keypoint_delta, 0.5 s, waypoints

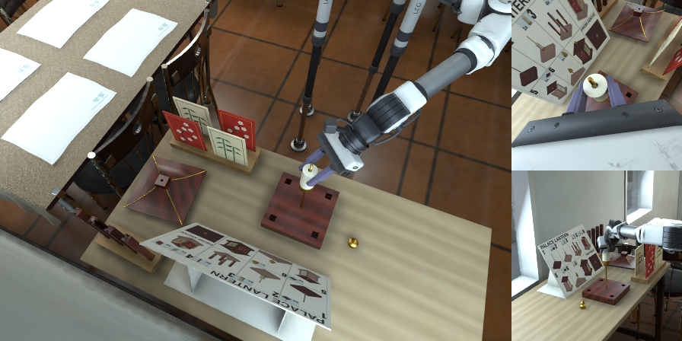R 110 688 367, -67 69 -26, -36 0 93, 35. Base. Camera 929, -2 88 48, 100 3 0

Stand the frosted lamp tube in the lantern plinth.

R500600500497500509503500491
